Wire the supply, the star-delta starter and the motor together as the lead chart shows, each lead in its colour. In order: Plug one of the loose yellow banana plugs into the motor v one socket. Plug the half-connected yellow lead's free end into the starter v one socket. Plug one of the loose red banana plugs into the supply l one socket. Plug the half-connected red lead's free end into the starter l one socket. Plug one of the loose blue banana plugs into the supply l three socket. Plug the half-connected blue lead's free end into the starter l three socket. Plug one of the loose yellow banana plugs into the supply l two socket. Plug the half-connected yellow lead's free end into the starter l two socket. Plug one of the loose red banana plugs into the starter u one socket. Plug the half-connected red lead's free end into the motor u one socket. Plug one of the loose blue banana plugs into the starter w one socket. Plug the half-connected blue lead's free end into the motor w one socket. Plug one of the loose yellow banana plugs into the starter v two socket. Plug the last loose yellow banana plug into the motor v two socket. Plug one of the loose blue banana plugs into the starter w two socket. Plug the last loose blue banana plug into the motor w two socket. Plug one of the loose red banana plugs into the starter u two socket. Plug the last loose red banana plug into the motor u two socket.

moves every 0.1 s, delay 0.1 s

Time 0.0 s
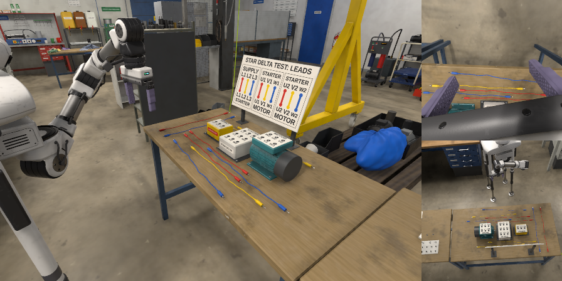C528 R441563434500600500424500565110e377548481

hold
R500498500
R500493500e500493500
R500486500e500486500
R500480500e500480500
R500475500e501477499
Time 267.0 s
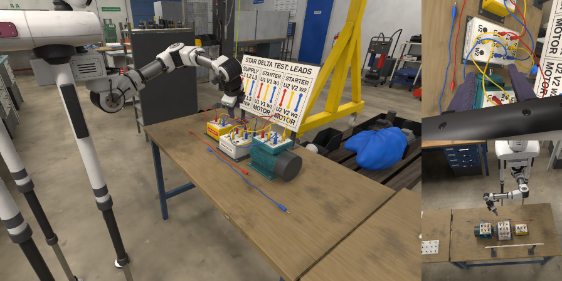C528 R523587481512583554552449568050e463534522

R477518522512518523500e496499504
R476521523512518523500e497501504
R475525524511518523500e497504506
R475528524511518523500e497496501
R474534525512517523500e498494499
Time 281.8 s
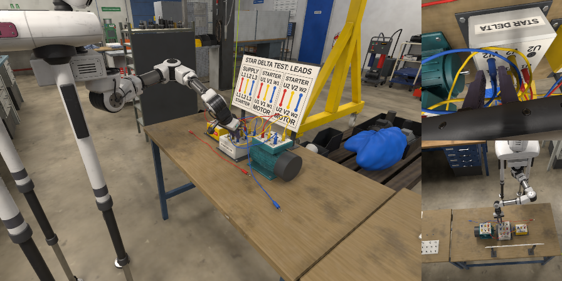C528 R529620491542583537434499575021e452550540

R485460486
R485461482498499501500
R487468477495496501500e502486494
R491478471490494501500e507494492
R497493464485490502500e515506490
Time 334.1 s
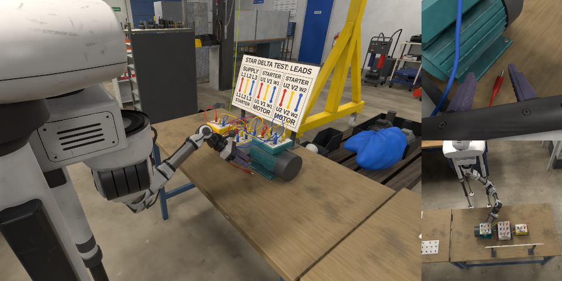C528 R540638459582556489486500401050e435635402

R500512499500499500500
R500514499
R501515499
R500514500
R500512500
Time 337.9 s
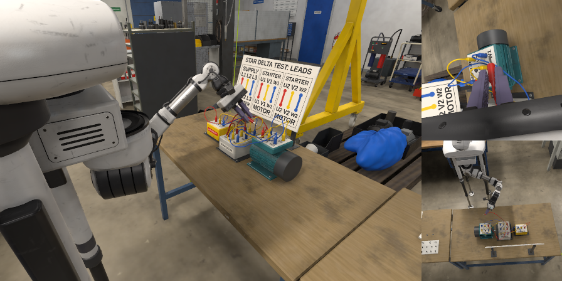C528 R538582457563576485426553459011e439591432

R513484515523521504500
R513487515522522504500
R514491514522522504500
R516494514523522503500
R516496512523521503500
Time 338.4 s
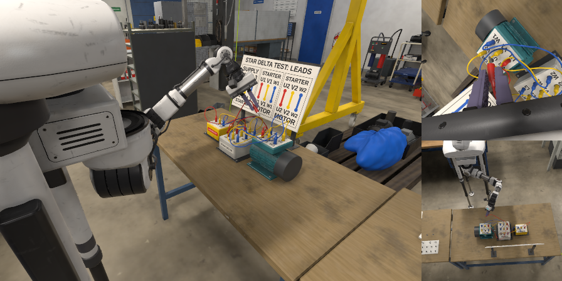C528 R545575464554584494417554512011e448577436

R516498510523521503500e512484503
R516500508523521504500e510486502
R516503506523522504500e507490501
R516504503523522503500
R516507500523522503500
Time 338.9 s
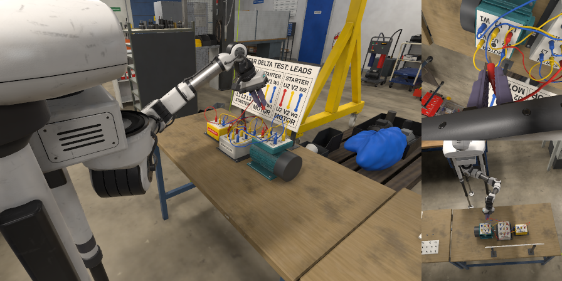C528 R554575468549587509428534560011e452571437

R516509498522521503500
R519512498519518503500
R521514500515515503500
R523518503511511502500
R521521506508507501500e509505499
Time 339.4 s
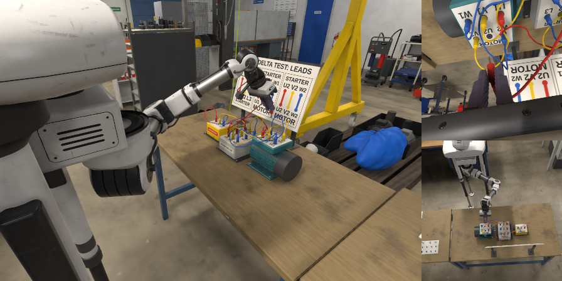C528 R563581468550584522451506587011e456573437

R518519506
R513515506502501500500
R509511505
R505507503
R502503501
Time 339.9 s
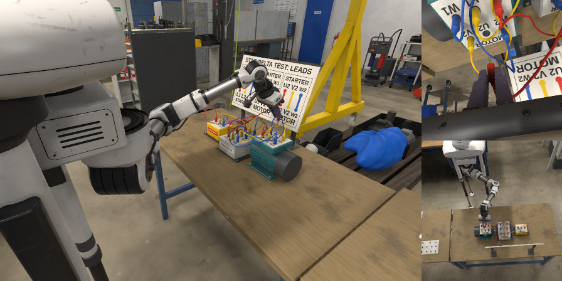C528 R570589471550583524455501589011e460575436

R500501500
hold
hold
R500503500
R500508499
R500515499500501501500
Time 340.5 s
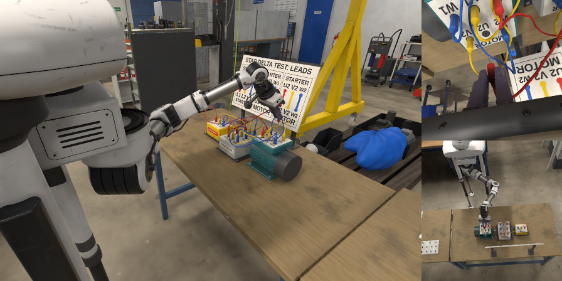C528 R571590471550583524455501589011e460576436

R500519499
R500520500501501501500
R500518500
R501513499
R501508498
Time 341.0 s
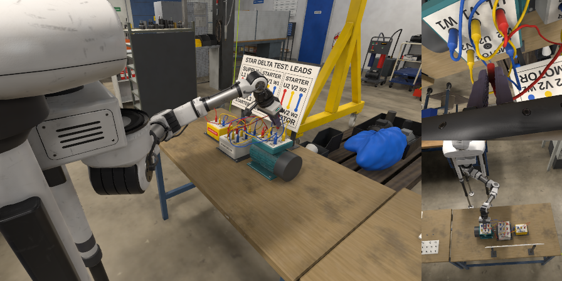C528 R571599471550583524456500590011e459581435

Re498498501
hold
hold
hold
hold
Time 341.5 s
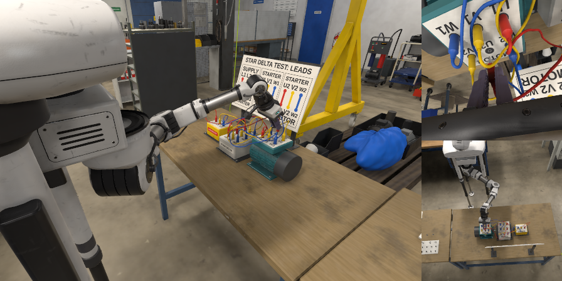C528 R571601470550583524456500590011e459581436

R500501500
R500503501
R500504501
R500504501
R500503501
R499504500
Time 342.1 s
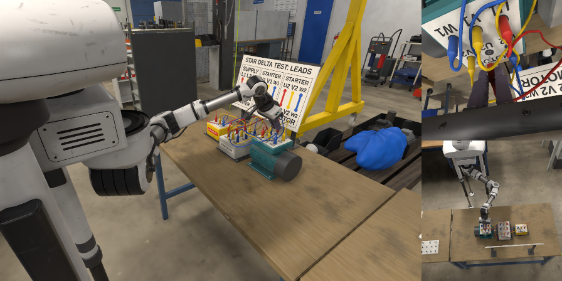C528 R571602470550583524456500590011e459582435

R499505500
R500505500
R500505500
R500506500
R500506500
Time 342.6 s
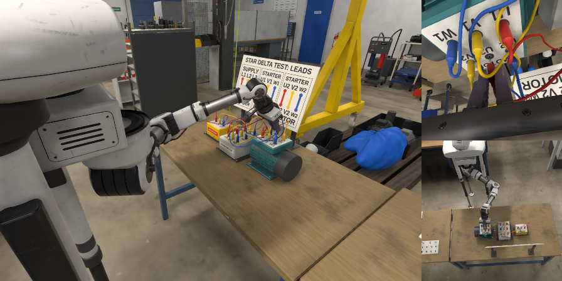C528 R571604470550583524456500590011e458583435

R500507499
R500507499
R500508500
R500508500
R500508500
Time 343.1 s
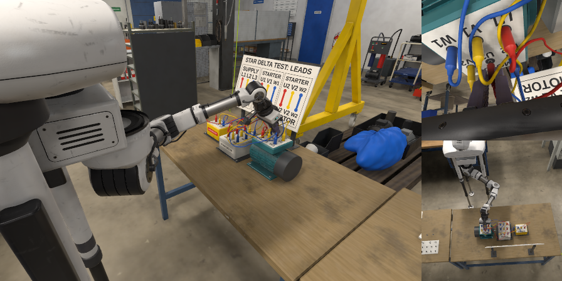C528 R571607471550583524456500590011e458585435

R500509500
R500511500
R501512501
R501512501
hold
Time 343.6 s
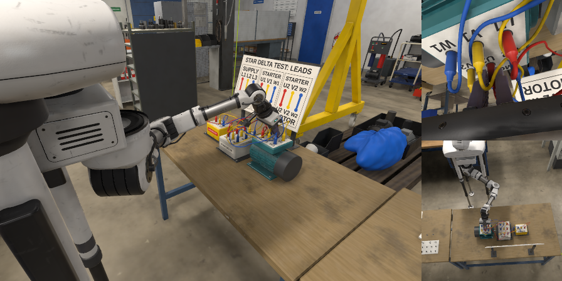C528 R571608471551583525456500590011e458587435

hold
R501507501
R501505501
R501503500
R501501500
R501499500
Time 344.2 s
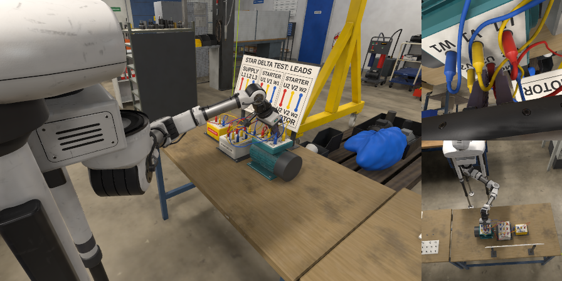C528 R571608471550583524456500590011e458586435

R500498501
hold
R500499500
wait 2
R500499500500500499514
R500499500500500499510
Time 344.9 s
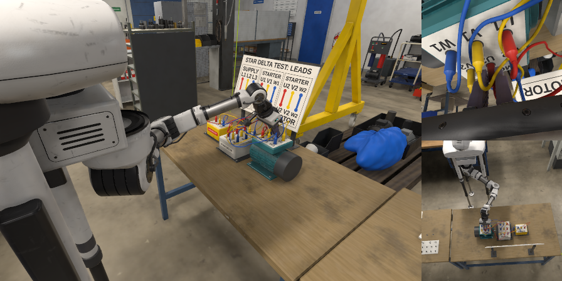C528 R571608471549584524456500590011e458586435

hold
hold
hold
hold
R500500500
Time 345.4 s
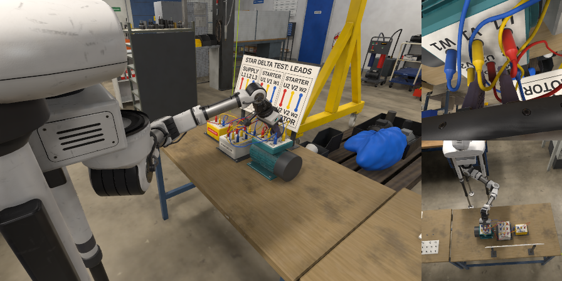C528 R571608471550583524456500590021e458586435

R498498500
R496493499
R493488498
R491481496e493487503
R487473495
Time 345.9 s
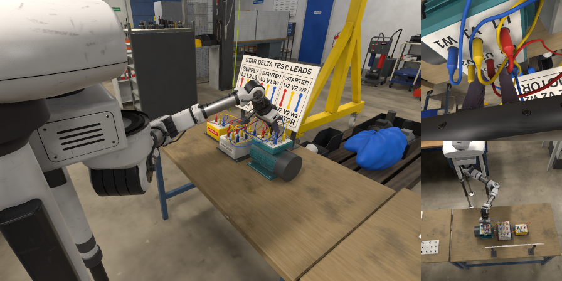C528 R568604470550583524456500590021e456584435

R484465493
R482459492
R480458493500500501529
R474461495e483482501
R467466498500499500500e477485500
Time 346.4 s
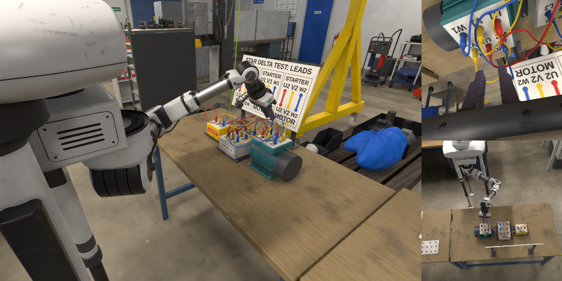C528 R559584467550583524456500590021e450575436

R462471501e471490498
R457476504500498500500e470492497
R452481509500497500500e464497494
R448486512500497500500e463502492
R445488514500497500500e462502490
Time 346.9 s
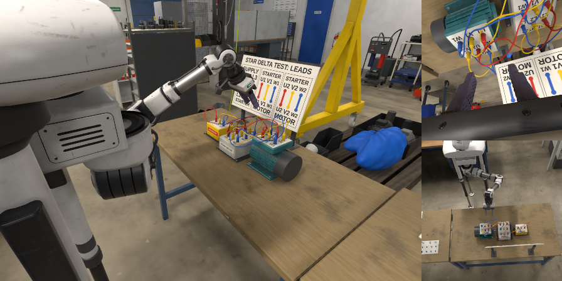C528 R536572470549583527453500588050e433572434

R444490514500497500500e462504488
R443488514500497500500e464503487
R445488512500497500500e468502487
R448488511500497500500e471500487
R454490509500497500500e473499487
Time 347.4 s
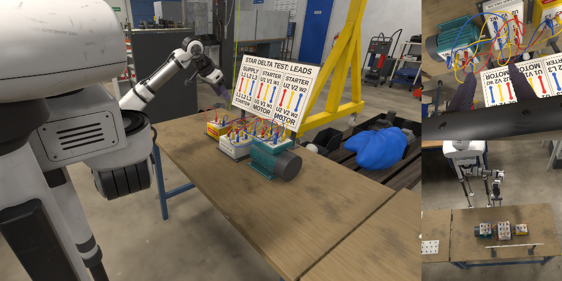C528 R508567476548582529448500586050e416574428

R461492508
R469495507500498500500
R479497506
R487499503
hold
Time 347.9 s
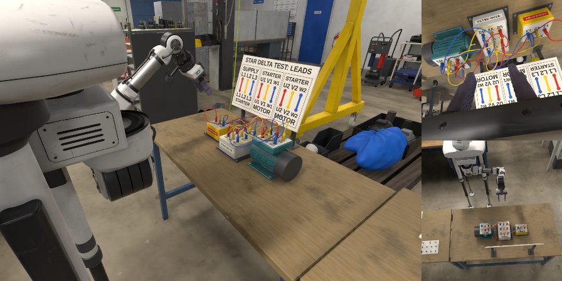C528 R494564479548582531446500584050e408574424

hold
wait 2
R500500501
hold
R500500500
hold
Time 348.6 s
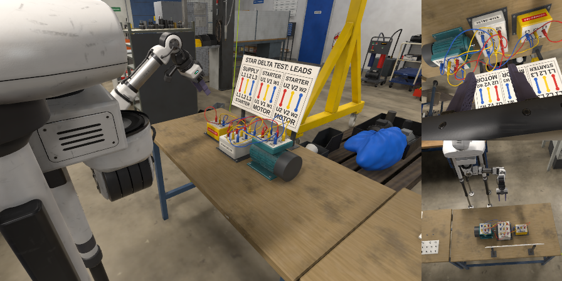C528 R494564480548582531446500584050e408574424

hold
hold
hold
hold
hold
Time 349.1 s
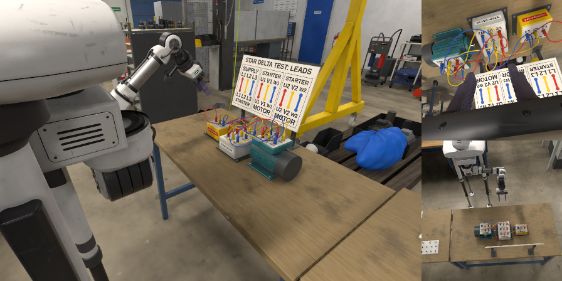C528 R494564479548582531446500584050e408574424

hold
hold
hold
hold
hold
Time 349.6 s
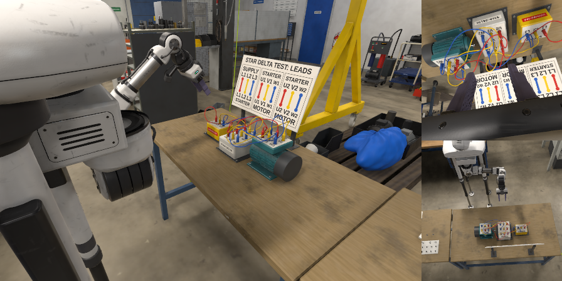C528 R494564479548582531446500584050e408574424

done
